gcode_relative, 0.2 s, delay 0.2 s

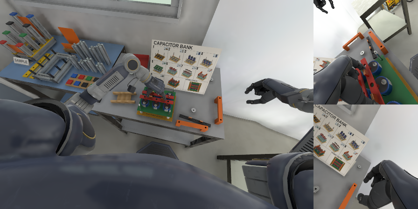R 402 -323 279, 13 16 -98, 98 9 15, 16, tips 14 25 124, 15 69 125, 7 43 74, -10 40 66, -22 40 59. L 396 76 145, 0 0 -100, 1 100 0, 60, tips 16 4 125, 15 -96 127, 6 -44 63, -10 -43 56, -22 -42 51. Base. Head 12 63. Camera 95 13 660, 44 9 -89, 21 -98 0

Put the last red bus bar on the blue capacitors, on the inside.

T2 G91 G1 X0.4 Y0.4 Z-5.2 A0.0 B0.0 C0.0 S44.2
